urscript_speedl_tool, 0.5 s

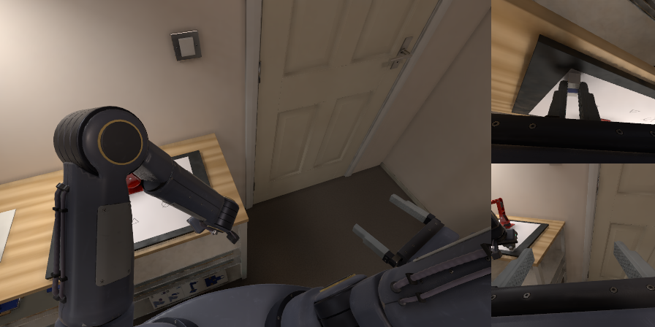R 286 465 236, -54 19 82, 82 -8 56, 110. L -146 697 355, -40 82 41, -71 0 -70, 14. Base. Camera 738, 0 77 63, 100 0 0

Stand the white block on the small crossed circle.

speedl(in_tool([0.001, -0.001, 0.000, 0.00, 0.00, 0.00]), a=5) # right
rq_move(0) # right
speedl(in_tool([-0.101, 0.027, -0.061, 0.11, 0.37, -0.70]), a=5) # left
rq_move(231) # left
set_base([0.000, 0.000, 0.000])
